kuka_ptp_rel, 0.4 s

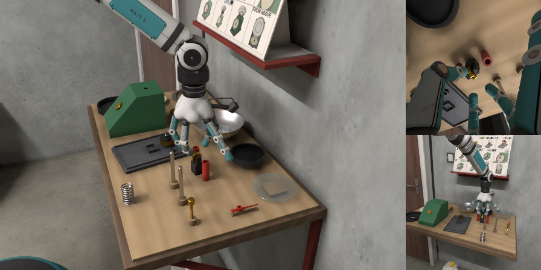R joints 34 69 60 0 51 150, 629 -380 100, 0 1 -100, -100 8 0, 44, tips 0 -30 147, 113 -37 129, 18 24 147, -17 24 147, -113 -37 129. Torso joints 861. Base. Camera 205 -1087 604, 46 73 -50, 84 -54 -1

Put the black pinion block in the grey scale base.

PTP_REL {A1 -0.22, A2 3.96, A3 -2.34, A4 -0.28, A5 -2.00, A6 1.88}
GRIP(30.7)
SET_thumb({thumb_x 0.0, thumb_y 7.4, thumb_z 0.0})
SET_middle({middle_x -5.1, middle_y -6.3, middle_z 0.1})
SET_ring({ring_x 4.3, ring_y -6.0, ring_z 0.0})
